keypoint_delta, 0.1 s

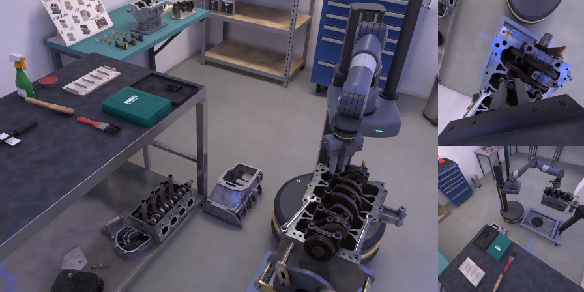R 376 836 1021, 0 100 -1, 96 0 28, 22. Base. Camera 1864, 1 60 80, 100 -2 0

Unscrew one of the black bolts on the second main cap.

R500500499498501521500500482
